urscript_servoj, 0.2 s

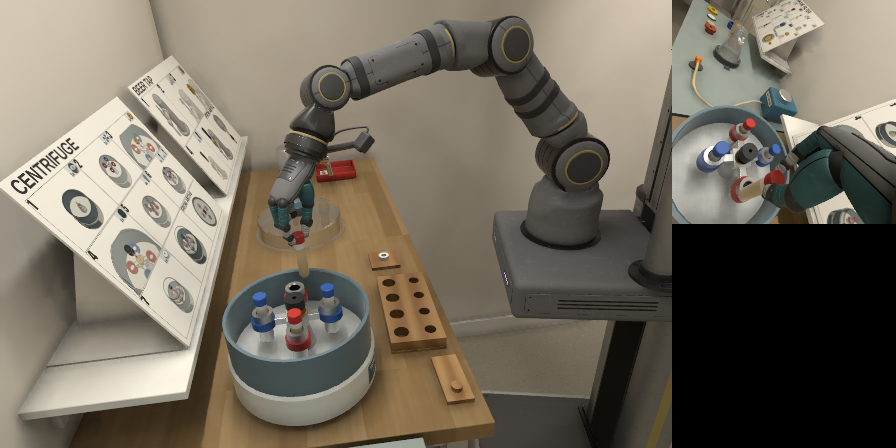R joints -9 30 25 72 7 48 -33, 521 301 216, 0 -1 -100, 54 84 -1, 7, tips 14 25 105, 13 51 106, 6 38 52. Torso joints 529. Base. Camera 339 905 563, 17 -87 -47, -99 -15 -9
servoj([-0.1595, 0.5162, 0.4412, 1.2625, 0.1186, 0.8404, -0.5695])
rq_move(232)
set_thumb([0.014, 0.025, 0.105])
set_index([0.013, 0.051, 0.106])
set_middle([0.006, 0.038, 0.052])
set_torso([0.529])
set_base([0.000, 0.000, 0.0000])

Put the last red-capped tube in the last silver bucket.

servoj([-0.1987, 0.5820, 0.4264, 1.1745, 0.0904, 0.8539, -0.5490])
rq_move(255)
set_thumb([0.015, 0.036, 0.102])
set_index([0.015, 0.040, 0.103])
